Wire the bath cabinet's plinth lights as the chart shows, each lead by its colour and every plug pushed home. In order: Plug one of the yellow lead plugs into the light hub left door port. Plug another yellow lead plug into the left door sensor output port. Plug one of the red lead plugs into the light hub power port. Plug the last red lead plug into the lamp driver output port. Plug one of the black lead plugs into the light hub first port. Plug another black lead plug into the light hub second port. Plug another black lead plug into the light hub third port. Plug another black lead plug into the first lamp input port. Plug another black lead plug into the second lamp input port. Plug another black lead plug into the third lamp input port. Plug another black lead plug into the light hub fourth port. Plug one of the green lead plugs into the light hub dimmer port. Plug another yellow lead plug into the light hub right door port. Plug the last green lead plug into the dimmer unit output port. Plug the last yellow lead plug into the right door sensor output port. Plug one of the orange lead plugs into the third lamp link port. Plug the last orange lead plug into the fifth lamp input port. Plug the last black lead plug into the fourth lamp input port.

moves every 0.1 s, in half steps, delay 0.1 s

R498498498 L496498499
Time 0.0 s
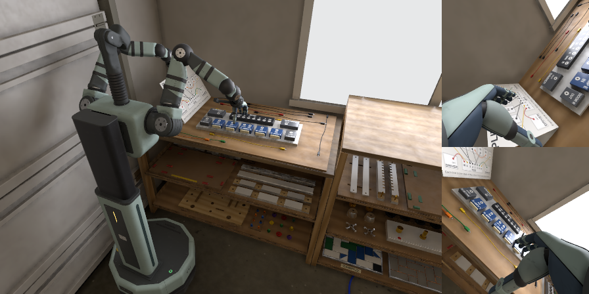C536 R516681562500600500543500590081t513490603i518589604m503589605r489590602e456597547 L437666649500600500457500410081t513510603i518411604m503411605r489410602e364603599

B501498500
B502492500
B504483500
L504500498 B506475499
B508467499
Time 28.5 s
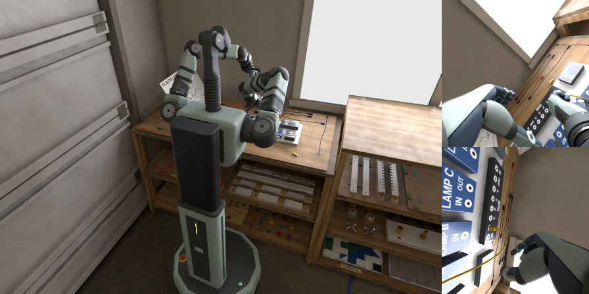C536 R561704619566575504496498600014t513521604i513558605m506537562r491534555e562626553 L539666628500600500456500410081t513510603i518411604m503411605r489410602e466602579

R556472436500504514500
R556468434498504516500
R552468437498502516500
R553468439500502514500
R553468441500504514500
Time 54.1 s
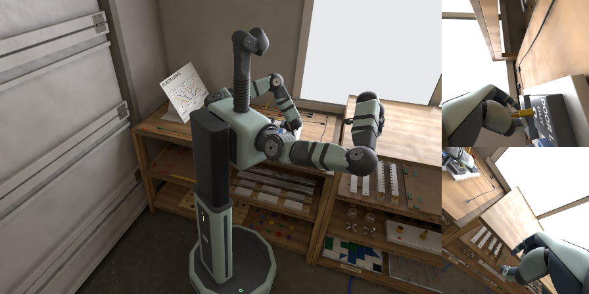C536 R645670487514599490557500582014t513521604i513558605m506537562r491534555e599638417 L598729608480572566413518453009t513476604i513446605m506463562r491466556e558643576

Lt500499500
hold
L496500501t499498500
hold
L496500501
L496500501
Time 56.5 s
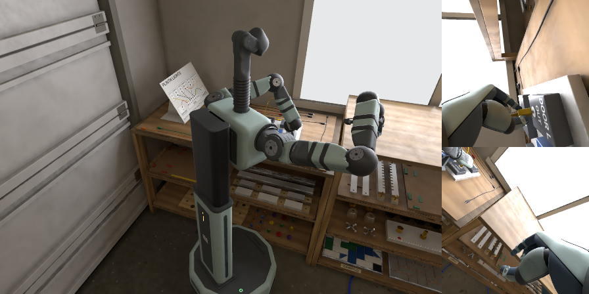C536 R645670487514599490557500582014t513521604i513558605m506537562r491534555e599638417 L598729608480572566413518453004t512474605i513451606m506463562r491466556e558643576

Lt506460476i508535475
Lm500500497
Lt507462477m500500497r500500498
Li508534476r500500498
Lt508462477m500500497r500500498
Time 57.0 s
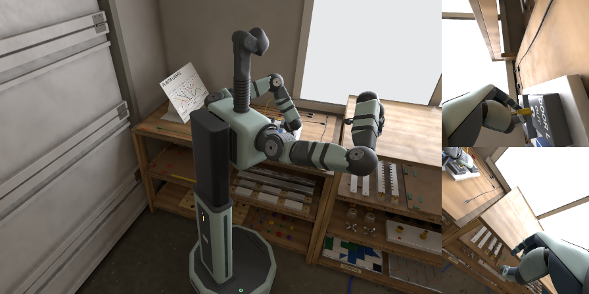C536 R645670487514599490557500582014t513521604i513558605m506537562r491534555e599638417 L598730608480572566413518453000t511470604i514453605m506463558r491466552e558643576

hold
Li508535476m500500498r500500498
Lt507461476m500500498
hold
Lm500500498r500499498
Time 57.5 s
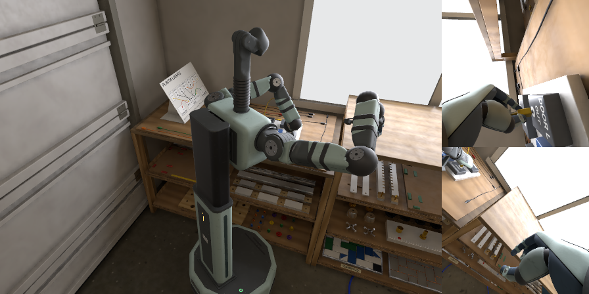C536 R645670487514599490557500582014t513521604i513558605m506537562r491534555e599638417 L597730608480572566413518453000t511470604i514452605m506463555r491466549e558643576

hold
hold
hold
L496500501m500499499r500499499
L496504499
L496506499
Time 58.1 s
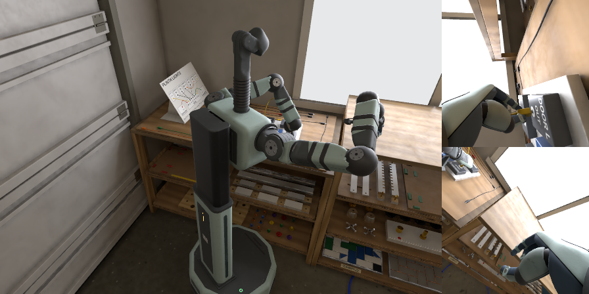C536 R645670487514599490557500582014t513521604i513558605m506537562r491534555e599638417 L597730608480572566413518453000t510469604i514452605m506462553r491464547e558643576

L496508499
L494512499
L494514501
L494516501
L494518501498500500500
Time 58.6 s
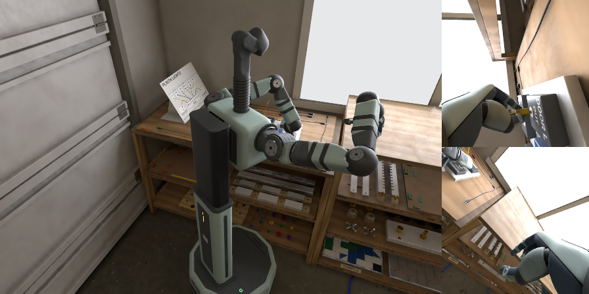C536 R645670487514599490557500582014t513521604i513558605m506537562r491534555e599638417 L597731607480572567414519453000t508468603i513451605m506462552r491464547e559645575

hold
hold
hold
hold
hold
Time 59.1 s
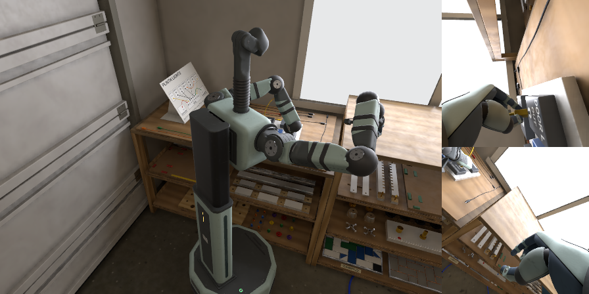C536 R645670487514599490557500582014t513521604i513558605m506537562r491534555e599638417 L598731607480572567414520453000t505467602i514451605m506462552r491464547e559645575

L494506503t512465479
L496500502t510474487i506529483m500500502r500501502
Lt508492497i502511495m500501506r500501504
Lt507506502i499496500r500503506
L494496503t507508501i499494500m499501507r500502506
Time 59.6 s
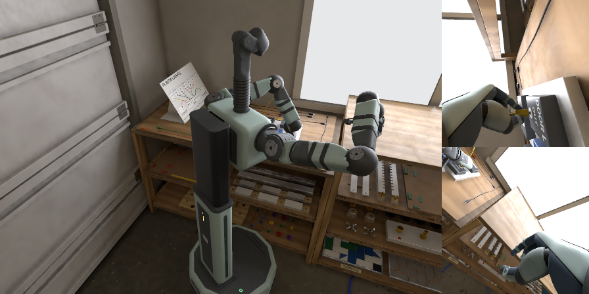C536 R645670487514599490557500582014t513521604i513558605m506537562r491534555e599638417 L598731607480572567414519453000t508470603i514451605m506463557r491466551e559645575

L496492501t507507501i499494500r500500505
L498486500t504505500i499495500m500501503r500499503
L498484500t500501500i499499500m500500502
L498482500
L498484498i500501500
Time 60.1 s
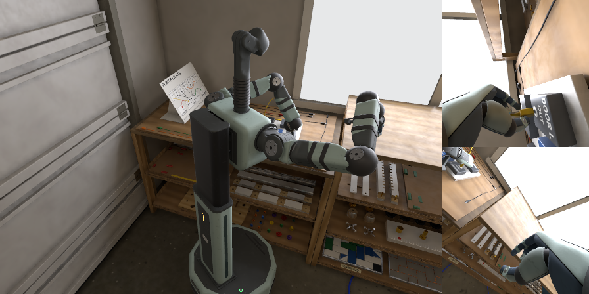C536 R645670487514599490557500582014t513521604i513558605m506537562r491534555e599638417 L598728608480572566414519453009t514476604i513445605m505464562r491466555e558642576

L496490499t499499500
L496496501
hold
hold
hold
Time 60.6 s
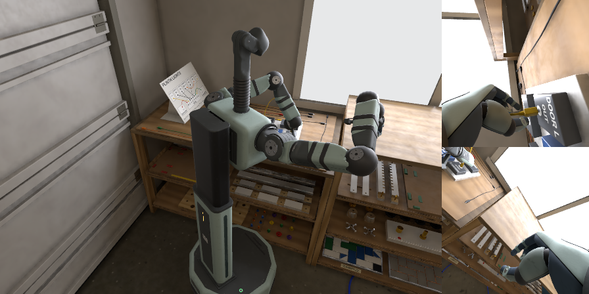C536 R645670487514599490557500582014t513521604i513558605m506537562r491534555e599638417 L598727608480572566414519453008t513476604i513445605m505464562r491466556e558641576

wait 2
Lt500497500i500503500
Lt500496500i500504500
Li500504500
Lt500496500i501504500
Lt500496500i501504500
Lt500496500i501504500
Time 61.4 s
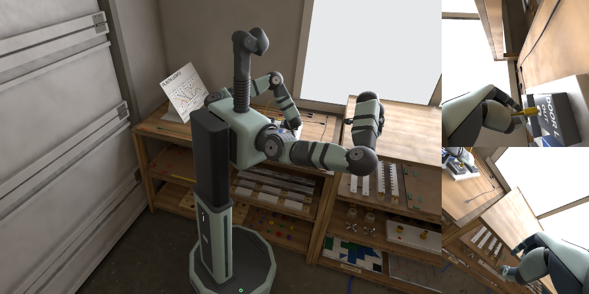C536 R645670487514599490557500582014t513521604i513558605m506537562r491534555e599638417 L597727607480572566414519453001t513471604i514451605m505463562r491466556e558641576

Lt500502500i500504500
Lt501498499i500502499
Lt502486495i502513495m500500498r500500498
Lt502480492i503517491m500500497
Lr500500497
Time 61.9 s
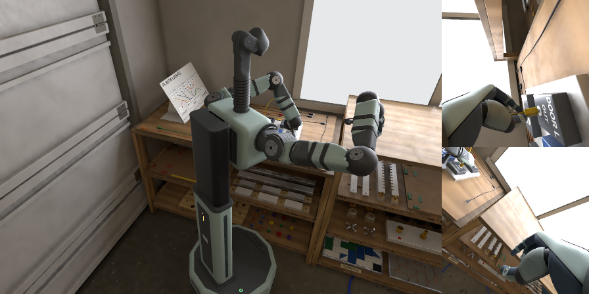C536 R645670487514599490557500582014t513521604i513558605m506537562r491534555e599638417 L598727607480572566414519453000t512469604i514455605m505463562r491466555e558641576

Lm500500497
Lt502484494i500514494m500500497r500500498
Lt502490497i499508497r500500498
Lt502494498i497504498m500500497r500500498
L496502501t501493498i495506498r500499498
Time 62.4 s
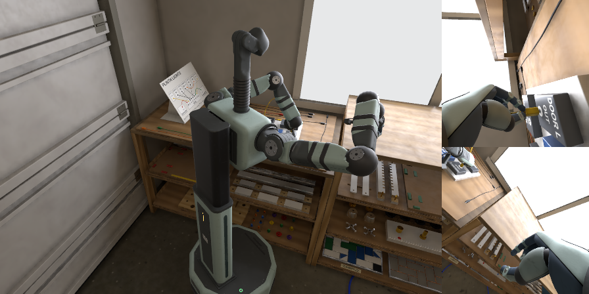C536 R645670487514599490557500582014t513521604i513558605m506537562r491534555e599638417 L598726607480572566414519453000t513466603i518456604m505463557r491466551e558640576

Lt501497499i498503499m500499500
Lm500500502r500500501
Lt501495499i500504499
Lt501496499i500503499
Lm500500501r500500501
Lt502495499m500500502r500500501
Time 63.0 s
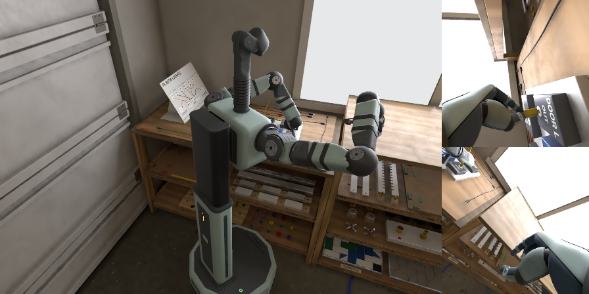C536 R645670487514599490557500582014t513521604i513558605m506537562r491534555e599638417 L598726607480572566414519453000t512466604i514457604m505463558r491465552e558641575

L496502502
L494504503
L495506505
L495510505
L494512503
L492512503
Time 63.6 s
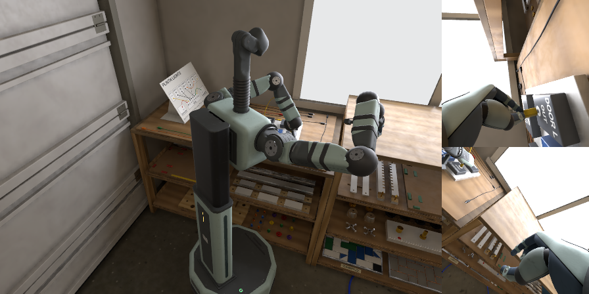C536 R645670487514599490557500582014t513521604i513558605m506537562r491534555e599638417 L597727607480572567414519454000t511465603i514456605m505463559r491465552e558641575

L493514505
L493518505
L492520503
L490524501
hold
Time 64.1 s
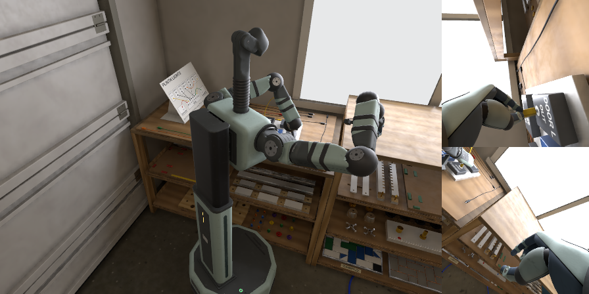C536 R645670487514599490557500582014t513521604i513558605m506537562r491534555e599638417 L597727607481571567414520454000t510464603i514455605m505463559r491465552e558642575

hold
hold
L492522501
L494520499
hold
L492520499
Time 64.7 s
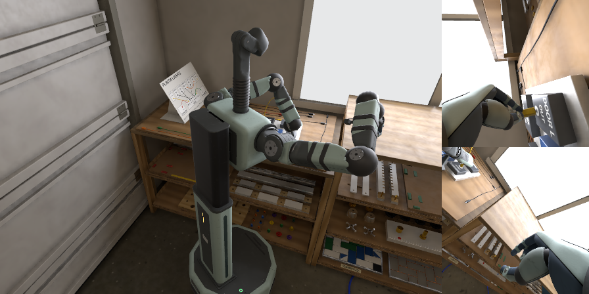C536 R645670487514599490557500582014t513521604i513558605m506537562r491534555e599638418 L597727607481571568414520454000t509463603i514454605m505463560r491465552e558642575

L492522497
hold
hold
hold
hold
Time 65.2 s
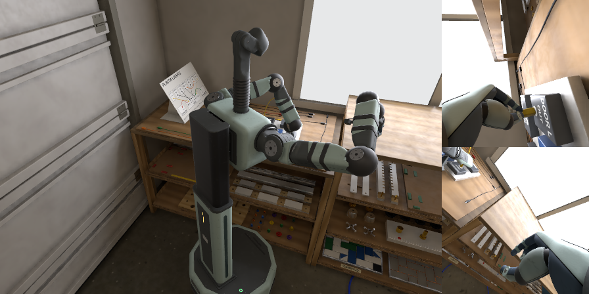C536 R645670487514599490557500582014t513521604i513558605m506537562r491534555e599638418 L597728606481571567414520454000t510463603i514454605m505463560r491465552e559643574

hold
hold
L492518501
L490520501
hold
L490522501
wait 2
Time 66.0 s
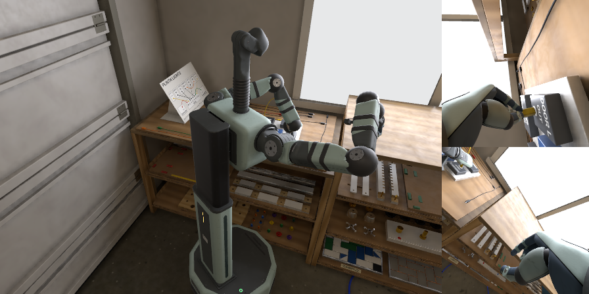C536 R645670487514599490557500582014t513521604i513558605m506537562r491534555e599638417 L597728606481571568414521454000t510463603i513453605m505463560r491465552e559643574

L492516503i501507498r500500501
L492510503t503504501i500502499m500500501
L494504501t503512502i500494500m500500502r500501503
L496496501t503515502i499490500e499492492
L497490494t503516502i499488501m500500502
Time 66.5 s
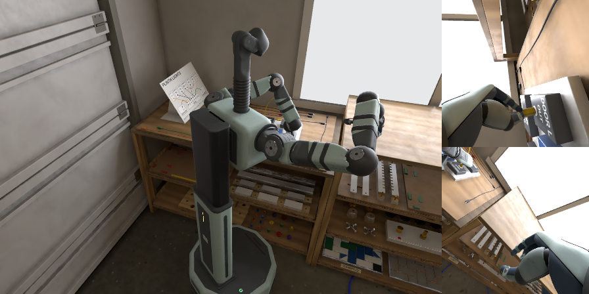C536 R645670487514599490557500582014t513521604i513558605m506537562r491534555e599638418 L597728606480572567414519453000t511466603i514452605m505463561r491466554e558642574

L501484490t502512500i499491500e501484480
L502480484t500504500i500497500
L504480483
L502482484t499499500i500501500
L500484486
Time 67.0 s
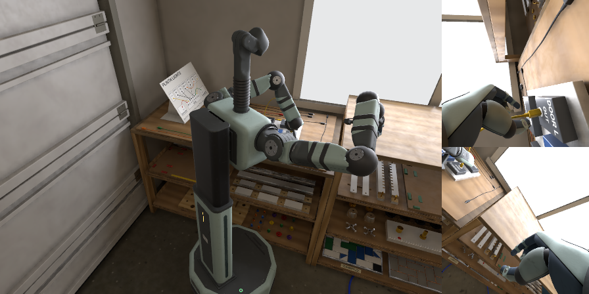C536 R645670487514599490557500582014t513521604i513558605m506537562r491534555e599638417 L598724603480572566414519453014t513480604i513442605m505463562r491466555e558638570

L499490492t500499500
hold
L498498500
hold
L498498498
L498488488
L499474474
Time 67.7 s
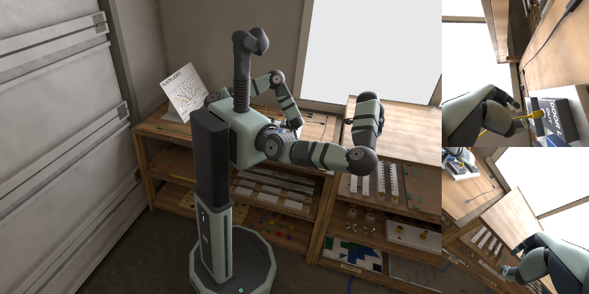C536 R645670487514599490557500582014t513521604i513558605m506537562r491534555e599638417 L598722601480572566414519453013t513479604i513443605m505463562r491466555e558636569

L501460462e496480482
L500448454
L495440462494504501500
L493434475488510502500e462428499
L488430485482516500500e445414513
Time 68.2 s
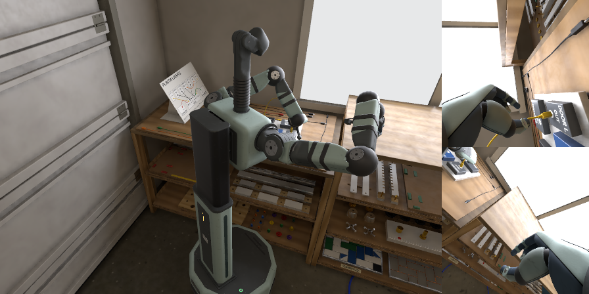C536 R645670487514599490557500582014t513521604i513558605m506537562r491534555e599638417 L599711591480573565413518454013t513479604i513443605m505463562r491466555e555628565

L484430488478520501500
L486432488476520501500
L490436487476520501500
L493436489476522501500
L493438493476522503500
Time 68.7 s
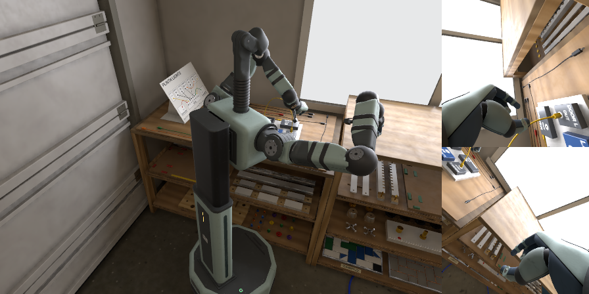C536 R645670487514599490557500582014t513521604i513558605m506537562r491534555e599638417 L597693587490584553406509467013t513479604i513443605m505463562r491466555e537608576

L493438495476522503500
L491440495476522501500
L491440495476522501500
L491440495476520501500
L493440495476520501500e452514550
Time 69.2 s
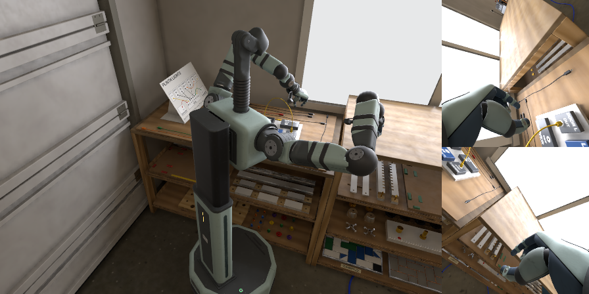C536 R645670487514599490557500582014t513521604i513558605m506537562r491534555e599638417 L596677585497594534401502486013t513479604i513443605m505463562r491466555e517602591

L494440497476522503500
L494440501476522503500
L494438501476520501500
L494444503478520501500
L496450502480518501500
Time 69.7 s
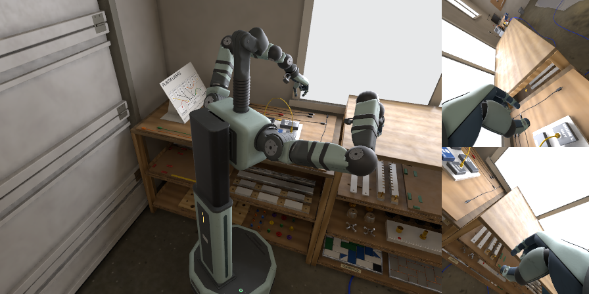C536 R645670487514599490557500582014t513521604i513558605m506537562r491534555e599639417 L595660583500599511400499508013t513479604i513443605m505463562r491466555e504605602

L498464502484514500500
L498474502486510502500
L498486502492506501500
L498494500
hold
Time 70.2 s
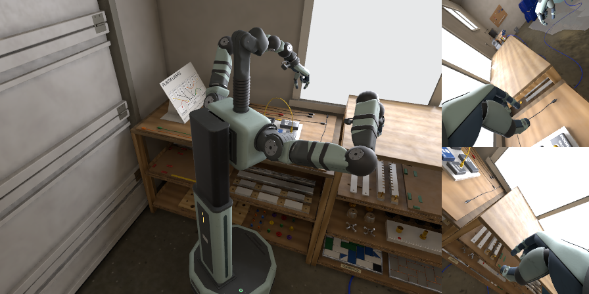C536 R645670487514599490557500582014t513521604i513558605m506537562r491534555e599639417 L595653583500600500402500518013t513479604i513443605m505463562r491466555e503606604

hold
B500500501
B500500506
B500501513
B500502520
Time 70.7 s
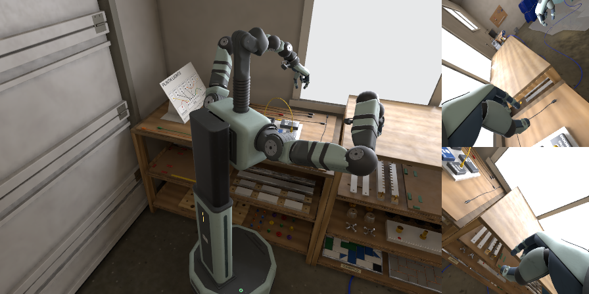C536 R645670488514599490556500583014t513521604i513558605m506537562r491534555e599639418 L594653584500600500402500517013t513479604i513443605m505463562r491466555e503606604

B501502526
B501502533
B501503540
B500504546
B500504551
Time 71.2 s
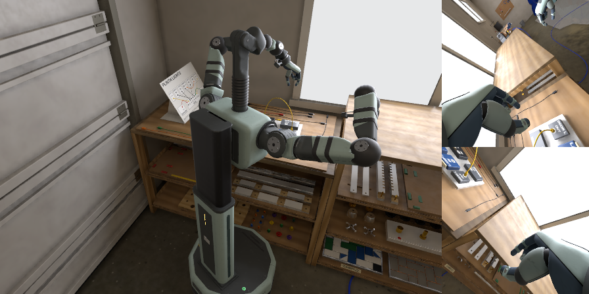C536 R646670504515599492547500588014t513521604i513558605m506537562r491534555e607639430 L585653594500600500400500507013t513479604i513443605m505463562r491466555e491606604

B501504556
B501505561
B501505566
B501505570
B501506574
